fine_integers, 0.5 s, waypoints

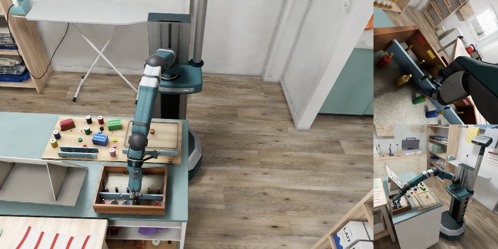R 816 -125 39, 12 -18 -98, 99 4 11, 0, tips 16 39 123, 22 51 124, 5 51 125. Base. Camera 1416 27 1133, -68 5 -73, 2 100 6
81590,-12502,3874,20428,20987,-659,0,1633,3904,12338,2176,5113,12434,489,5088,12486,0,0,0

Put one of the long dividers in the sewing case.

81568,-12576,3531,20520,20901,-673,0,1729,4803,12038,2076,4605,12230,489,4688,12285,19,0,-1
